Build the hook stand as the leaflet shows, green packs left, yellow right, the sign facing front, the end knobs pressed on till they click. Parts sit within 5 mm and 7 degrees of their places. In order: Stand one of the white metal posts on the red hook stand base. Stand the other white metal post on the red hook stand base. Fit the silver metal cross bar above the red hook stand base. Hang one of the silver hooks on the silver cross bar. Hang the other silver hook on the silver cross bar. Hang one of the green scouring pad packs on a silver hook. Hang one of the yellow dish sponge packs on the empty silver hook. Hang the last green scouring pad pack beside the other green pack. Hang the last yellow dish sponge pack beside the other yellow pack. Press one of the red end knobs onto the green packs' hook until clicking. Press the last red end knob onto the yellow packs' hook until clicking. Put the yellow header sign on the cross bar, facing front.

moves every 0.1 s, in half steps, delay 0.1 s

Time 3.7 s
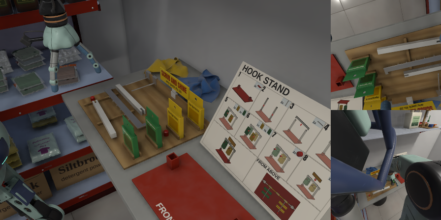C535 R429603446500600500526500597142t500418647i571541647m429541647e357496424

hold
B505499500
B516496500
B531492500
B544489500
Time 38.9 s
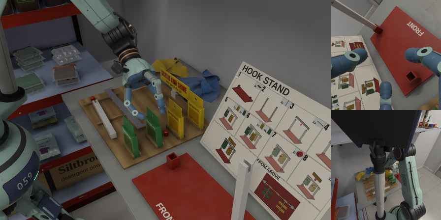C535 R490614414539557428457581541056t500464647i531518647m469518647e422511427

R461506545527524484500
R461506543527524484500
R461506543527524486500
R461506547527524486500
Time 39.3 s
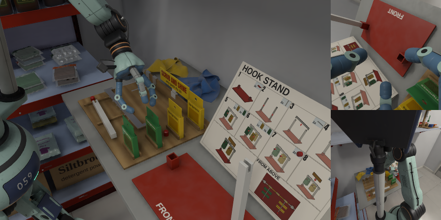C535 R480616425534568435479573565056t500464647i531518647m469518647e416508428

R463504547525522484500
R461506547525524486500
R459510547525528488500
R461516547523530488500
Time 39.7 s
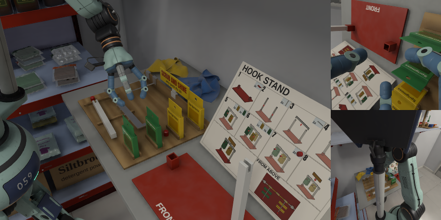C535 R472618434531575441497563578056t500464647i531518647m469518647e412506429

R463518547523528488500
R461520549523528490500
R457518549523530490500
R461518549523530490500
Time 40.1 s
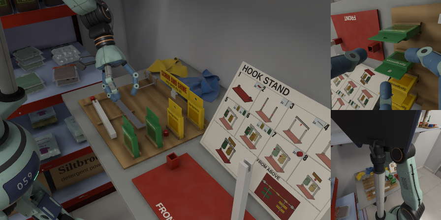C535 R462622446525582449523546586056t500464647i531518647m469518647e410506432

R463518549523530490500
R461518549523530490500
R461518547522530492500
R463524545522532494500
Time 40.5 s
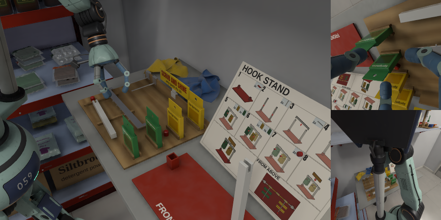C535 R455626456522588457543531585056t500464647i531518647m469518647e409506434

R465530543520532495500
R467532542520534495500
R469532544520534497500
R467530542518534499500
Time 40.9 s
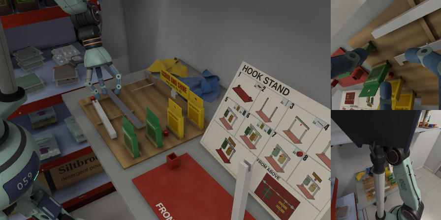C535 R446633467515593466567515573056t500464647i531518647m469518647e409508439

R469528540518534497500
R469532542520534497500
R469532542518532497500
R474528536516528497500
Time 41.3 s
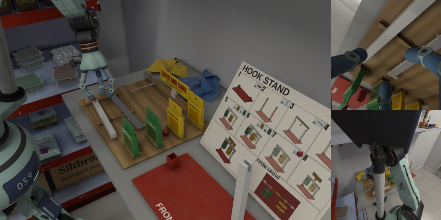C535 R440639475511596474582506557056t500464647i531518647m469518647e409510443

R480520527512522499500
R487514519510516499500
R493510513506510500500
R496506506
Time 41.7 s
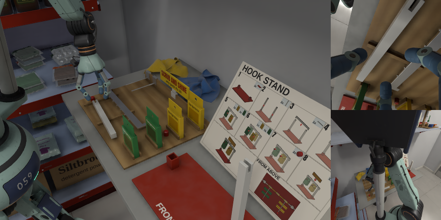C535 R436643481509598480590501545056t500464647i531518647m469518647e409511446

hold
R500500500502500500500
hold
hold
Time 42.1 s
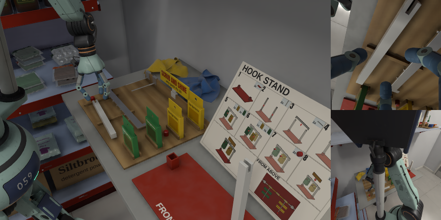C535 R436644481509598481590500543056t500464647i531518647m469518647e410512447

R500510498
R502520498
R502534498
R504544498
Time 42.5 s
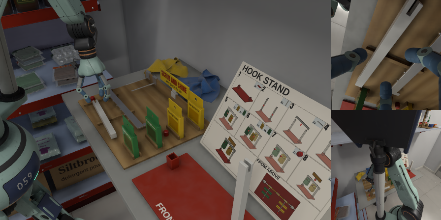C535 R436648481509598481590500543056t500464647i531518647m469518647e411514449

R502548496
R502548494
R499542492
R502532494
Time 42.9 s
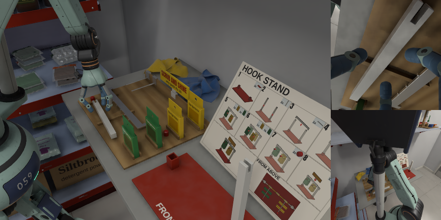C535 R436658480509598481590501543056t500464647i531518647m469518647e416520454

R502522496
R500514498
R500506500
hold
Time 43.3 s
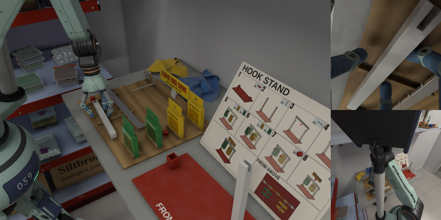C535 R437661479509598481590500543056t500464647i531518647m469518647e417522456

R500500500
hold
Rt500510500i493496500m507496500
Rt500506502i495497501m505498501
Rt500506502i495497501m505497501
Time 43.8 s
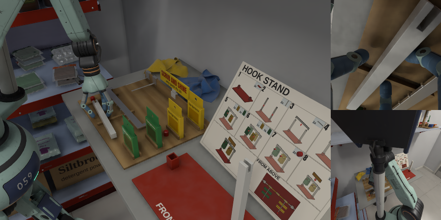C535 R437661479509598481590500543046t500470647i527516647m473516647e417522456

Rt500508501i494496501m506497501
Rt500510499i493496500m506496500
Rt500511498i493495499m507496499
Ri494496498m508495498
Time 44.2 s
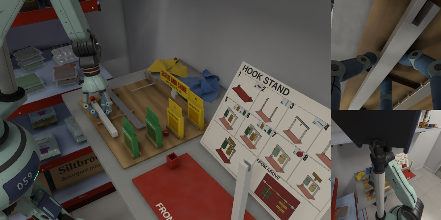C535 R437661479509598481590500544032t500478648i522513648m477513648e417522456

Rt500511497i495497498m507494498
Rt500513496i492494498m507493498
Rt500514495i492493497m507491497
Rt500516493i493491496m507489496
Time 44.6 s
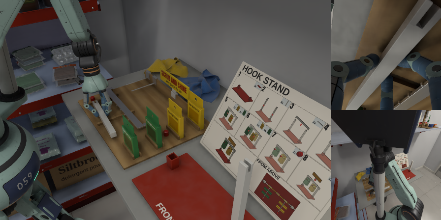C535 R437661479509598481590500543026t500482648i518513648m481513648e417522456

Rt500517491i493488495m506487495
Rt500518490i494487495
hold
R500494502
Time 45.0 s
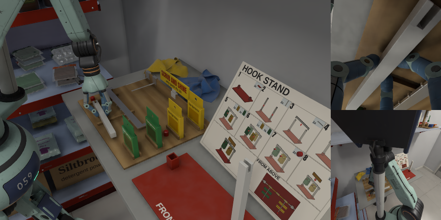C535 R437661479509598481590500544025t500482647i517513647m481513648e417522456

R500488502
R500480502
R500474500
R500470500
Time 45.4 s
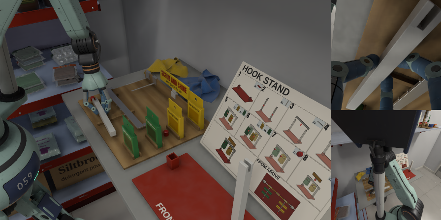C535 R437658479509598482590500544025t500482647i517512647m481512648e416519454

R500470498
R500470498
R500472500
R502478502
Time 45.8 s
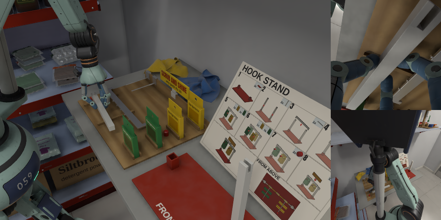C535 R437652479509598482590500543025t500482647i517512647m481512648e414516451

R502482502
R502490502498500500500
hold
R500498500
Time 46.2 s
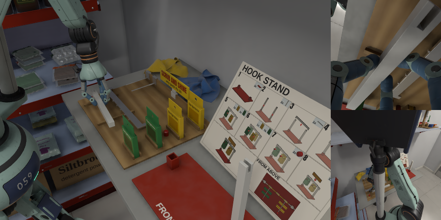C535 R437649479509598481590500544025t500482647i517512647m481512648e412514449

hold
hold
hold
R510482501
R520462505
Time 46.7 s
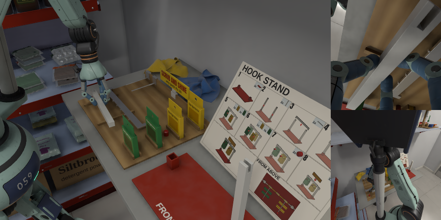C535 R437649479509598481590501544025t500482647i517512647m481512648e412514449

R535438510
R545422513498496500500
R546428503492486503500
R541440491488474503500
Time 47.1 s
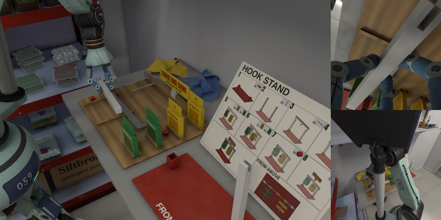C535 R445635481509598481589501546025t500482647i517512647m481512648e410510443

R533458484486470503500
R527466478484468503500
R524470476484466505500
R526468476484466505500
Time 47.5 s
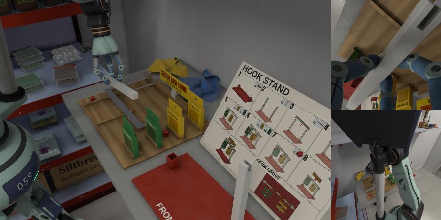C535 R452626477511596473576509564025t500482647i517512647m481512648e410509440

R526466476484466505500
R522468474484468503500
R520470475484468503500
R520470475484468505500
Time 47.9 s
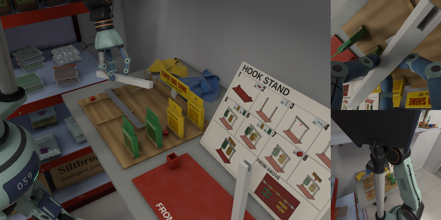C535 R458618471516592465554521581025t500482647i517512647m481512648e409507436

R522470474482468507500
R520472473482468507500
R518474475480470507500
R516472475481470509500
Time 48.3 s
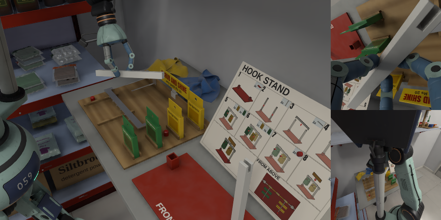C535 R462613466519589459535533588025t500482647i517512647m481512648e408506435

R518472477481470509500
R520472475481470509500
R520472475481472509500
R518472475483472509500
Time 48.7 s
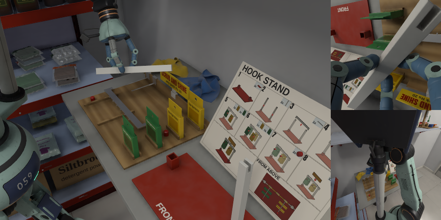C535 R467607460523585452512547587025t500482647i517512647m481513648e408506433

R518474475481470509500
R518476475481470509500
R518478475481472511500
R518480473479474514500
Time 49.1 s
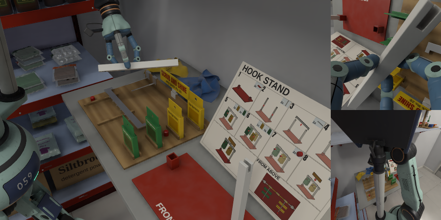C535 R471601454528579445486560579025t500482647i517512647m481513648e407505431

R520482473477474514500
R518484473479474514500
R518484473479474514500
R518482471477476514500
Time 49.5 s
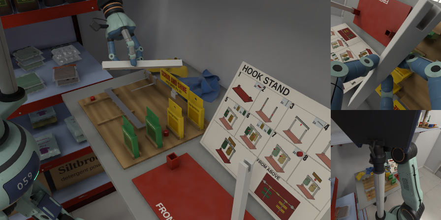C535 R475597448531574440467568566025t500482647i517512647m482513648e408505430

R518482471477476514500
R516482475479476514500
R516482475479474514500
R516486477479474514500
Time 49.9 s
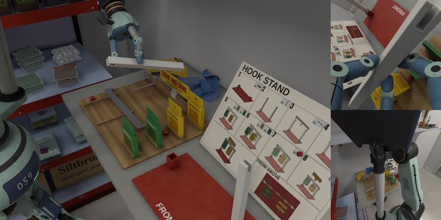C535 R479593442535567434448572546025t500482647i517512647m482513648e408505429

R516490477477478516500
R516492477475480516500
R516496477475480518500
R516498477475480518500
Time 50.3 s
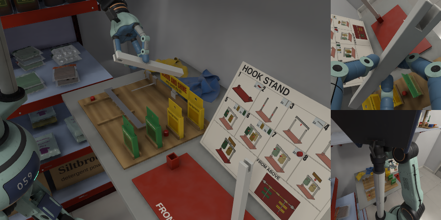C535 R483591436539558429432570520024t500482647i517512647m482513648e409505429

R518498477473480518500
R518498477475480518500
R518498477475480518500
R516496477475480516500
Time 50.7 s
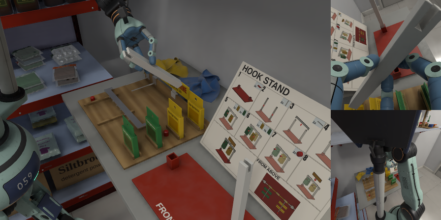C535 R487591431542551425422563499024t500482647i517512647m482513648e411506430

R516496477475482516500
R518498475475482518500
R518504475475484520500
R518510475475486520500
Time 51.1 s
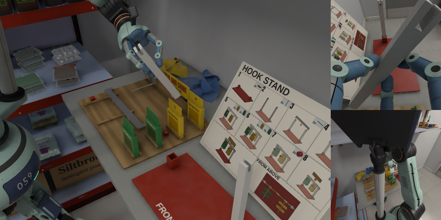C535 R492591425546541422415547475024t500482647i517512647m482513647e414508430

R518514475473486522500
R518516477473486522500
R516516475473488522500
R516516475473488520500
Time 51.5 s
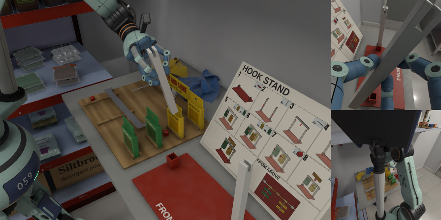C535 R495593420548534419413529461024t500482647i517512647m482513647e418510431

R518516475473486522500
R518518475475486522500
R515540479481490517500
R511566483485492511500
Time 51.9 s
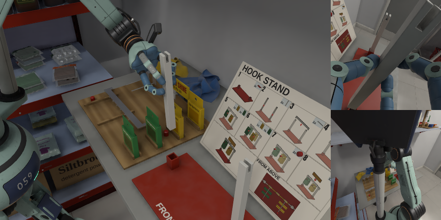C535 R499597414551527418414506449024t500482647i516512647m482513647e423513431

R507570491490496507500
R504562494
R502546496
R500532498
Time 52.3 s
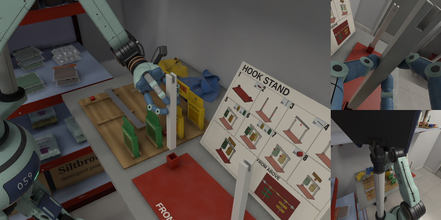C535 R501612412551524418415499447024t500482647i516512647m482513647e433523436

R500516500
R500504500502498500500
hold
hold
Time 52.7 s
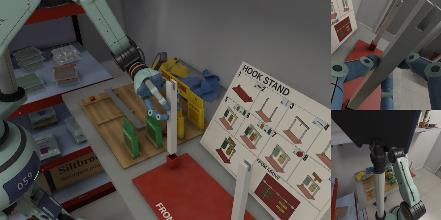C535 R501615412552525418416500446024t500482647i516512647m482513647e434524436

R498504502
R496508504498500498500
R496508504
R496508504498500498500
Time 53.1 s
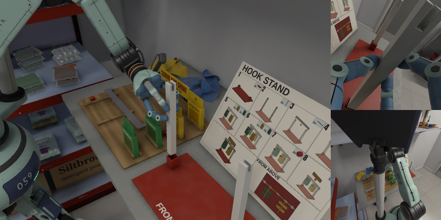C535 R500616413552524418416500446024t500482647i516512647m482513647e435525437

R496510502498500498500
R496510500498500498500
R498506500
R500502500
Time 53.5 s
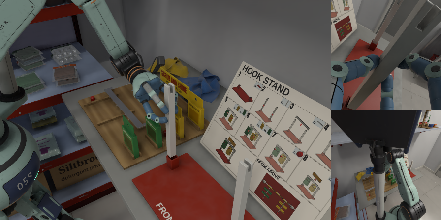C535 R500618413552522418416501446024t500482647i516512647m482513647e436527438

hold
hold
R500502498
R502504498
hold
